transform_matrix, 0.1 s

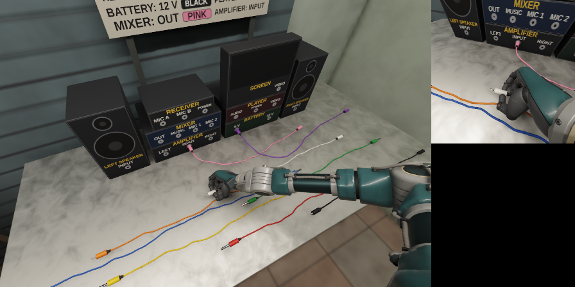R 469 -11 7, -21 49 -85, 92 38 0, 1, tips 17 34 106, 18 56 108, 7 44 64, -10 41 57, -22 40 52. Base. Camera 133 -8 651, 67 -3 -74, -5 -100 0
matrix: -0.321 0.925 -0.206 0.469 0.782 0.381 0.493 -0.011 0.534 -0.003 -0.846 0.007; gripper: 0.001; thumb: 0.017 0.034 0.106; index: 0.018 0.056 0.108; middle: 0.007 0.044 0.064; ring: -0.010 0.041 0.057; little: -0.022 0.040 0.052
base: 0.000 0.000 0.000

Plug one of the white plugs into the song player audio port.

matrix: -0.266 0.950 -0.166 0.472 0.805 0.313 0.503 -0.012 0.530 0.000 -0.848 0.037; gripper: 0.000; thumb: 0.019 0.041 0.103; index: 0.020 0.048 0.104; middle: 0.007 0.045 0.063; ring: -0.010 0.041 0.056; little: -0.021 0.040 0.051
